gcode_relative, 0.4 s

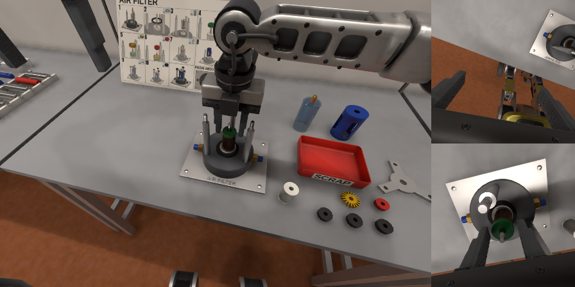R 416 -1 120, 0 0 -100, -14 -99 0, 42. L 331 229 314, 0 0 -100, 0 -100 0, 110. Base. Head 5 50. Camera 117 7 422, 64 6 -77, 9 -100 0

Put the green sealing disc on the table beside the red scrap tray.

T1 G91 G1 X0.0 Y0.0 Z0.0 A0.0 B0.0 C0.0 S29.5
